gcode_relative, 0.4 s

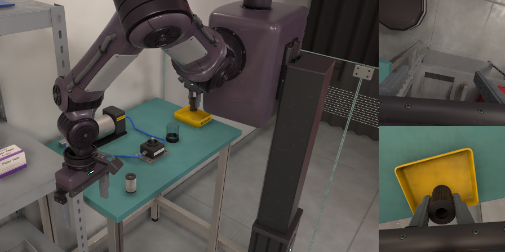R 489 -539 85, 0 0 -100, 96 -29 0, 36. L 239 439 258, 0 0 -100, 0 100 0, 110. Base. Camera -259 899 831, 41 -78 -47, -87 -50 6

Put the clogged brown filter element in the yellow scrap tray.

T1 G91 G1 X0.0 Y-0.4 Z-14.0 A0.0 B0.0 C0.0 S25.9
